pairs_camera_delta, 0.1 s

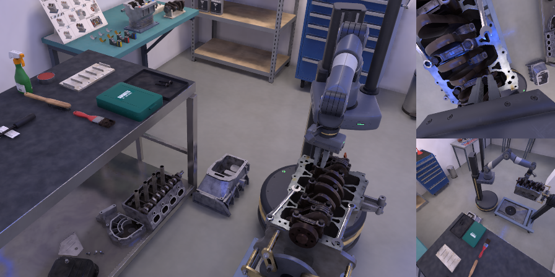R 363 77 1328, -2 80 60, -82 -35 45, 13. Base. Camera 1864, 2 -80 -60

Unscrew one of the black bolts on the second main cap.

position x=-1 y=-1 z=-1 rotation rx=-0.2 ry=+0.3 rz=+0.2 grip=-13
